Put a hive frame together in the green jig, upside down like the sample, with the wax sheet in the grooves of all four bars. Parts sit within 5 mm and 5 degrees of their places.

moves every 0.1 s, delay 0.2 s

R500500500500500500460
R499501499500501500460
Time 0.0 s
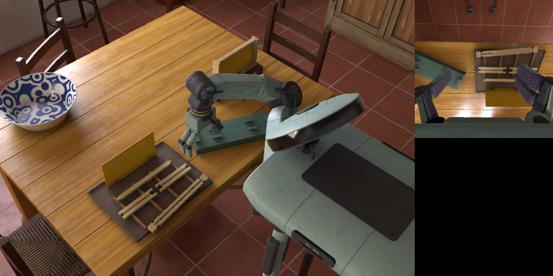C548 R499789508500600500431500428120e569772546

R498504498500504500460e506492495
R497508496500508500460e509489493
R495512494500512500460
R493514493500516500460
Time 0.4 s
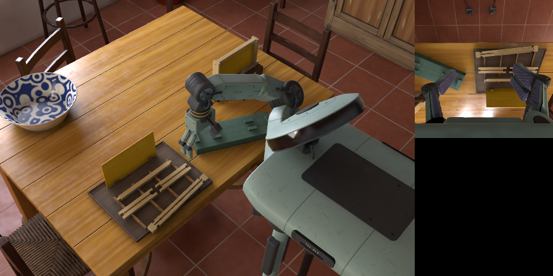C548 R498791508500600500427500431103e570770545

R492516492500518500460
R492517491500518501466
R492517491500518501500
R492517492500518500500
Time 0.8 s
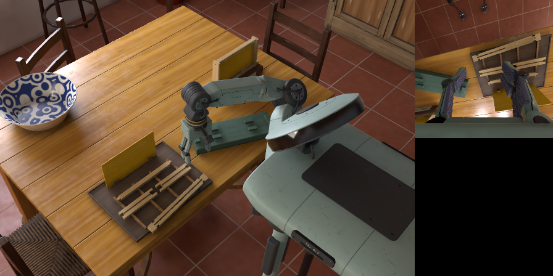C548 R495797504500600500413501451067e571766542

R492517491499518500500e493501502
R492517491499518501500e488509507
R492517492500518501500e486510508
R492517491500518500500e485509508
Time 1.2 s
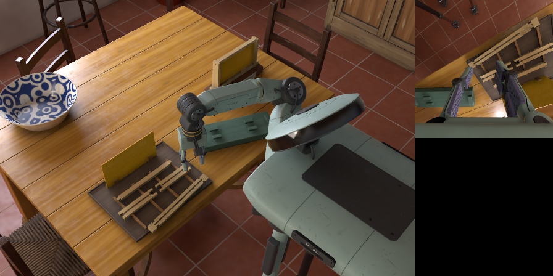C548 R492805500500600500403500476047e570763541

R492517491500518500500e488504504
R492517491500518500500e490502502
R492517491500518501500e487505503
R492517491500518501500e485509506
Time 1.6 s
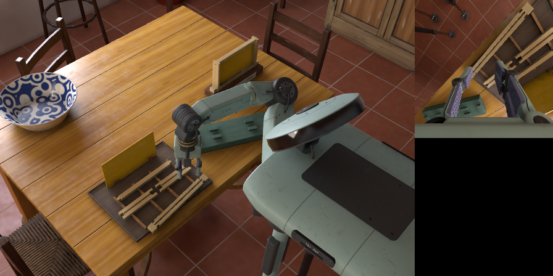C548 R489812496501600500400501503047e564767544

R492517491500518500500e484511507
R492517491500518500500e483511506
R492517491500518501500e483513506
R492517491500518501500e485509504
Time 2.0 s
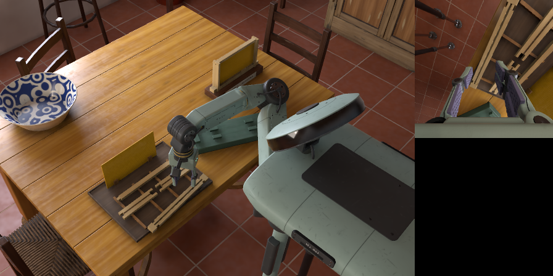C548 R485820492501600500405500531047e558770546

R492518491500518500500e485507503
R493518493500516500500e485511504
R494518494500512500500e488512505
R496515496500508500500e492507502
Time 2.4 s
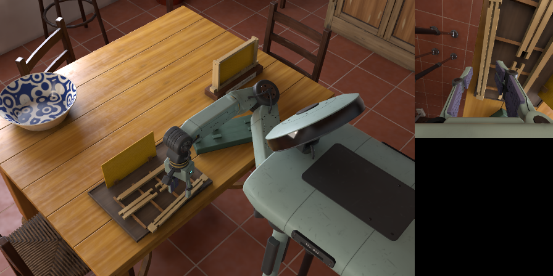C548 R482828488500600500417500555047e550774547

R498511498
R500506499500501501500
hold
hold
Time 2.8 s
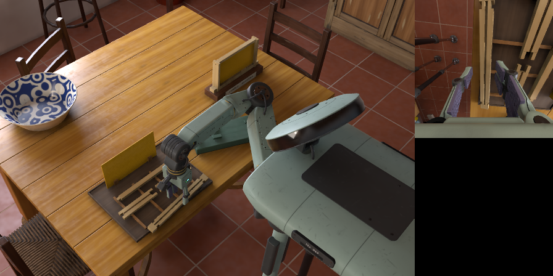C548 R480834487500600500423500563047e546777548

hold
hold
R500503502
R500508503
R500514503
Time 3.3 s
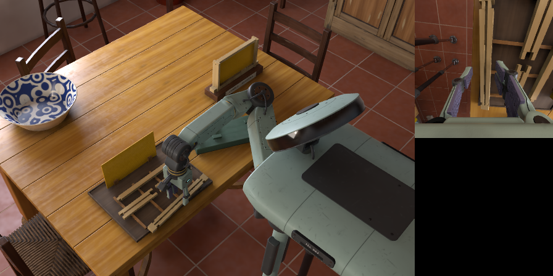C548 R480834487500600500423499563047e546777549

R500518503
R501516502
R500511500
R500506500
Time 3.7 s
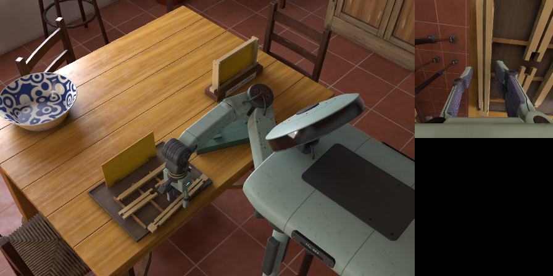C548 R480841488500600500423500563047e547781550

R500502500
hold
hold
R500500500500500500460
R500500500500500500460
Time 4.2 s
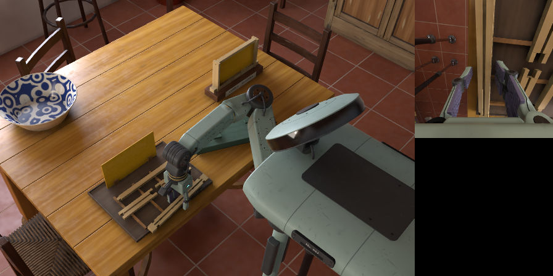C548 R480842488500600500423500563047e547781550

R500500500500500500460
R500500500500500500460
hold
hold
